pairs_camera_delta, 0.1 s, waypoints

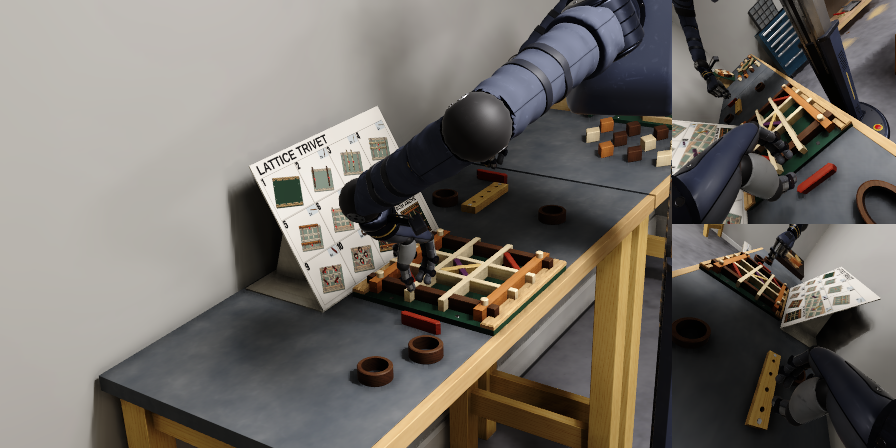R 368 -146 2265, 1 94 35, -72 26 -65, 18, tips 15 30 124, 23 64 125, 7 64 125, -10 40 66, -21 39 59. L 143 99 1728, 11 89 44, -68 38 -63, 18, tips 15 -30 124, 24 -64 125, 6 -64 125, -10 -40 66, -21 -39 60. Base. Camera 866, -6 -92 -39

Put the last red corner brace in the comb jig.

R: position x=+3 y=-16 z=+40 rotation rx=-0.2 ry=-3.3 rz=-1.2 grip=-1 thumb thumb_x=+0 thumb_y=+0 thumb_z=+0 index index_x=+0 index_y=-1 index_z=+0 middle middle_x=+0 middle_y=+0 middle_z=+0 ring ring_x=+0 ring_y=+0 ring_z=-1 little little_x=+1 little_y=+0 little_z=+0 | L: position x=+1 y=+8 z=-10 rotation rx=+0.1 ry=-3.0 rz=-1.2 grip=-1 thumb thumb_x=+0 thumb_y=+0 thumb_z=+0 index index_x=+0 index_y=+0 index_z=+0 middle middle_x=+0 middle_y=+0 middle_z=+0 ring ring_x=+0 ring_y=-1 ring_z=-1 little little_x=+0 little_y=+0 little_z=+0 | base forward=+0 left=+0 turn_left=+0.0
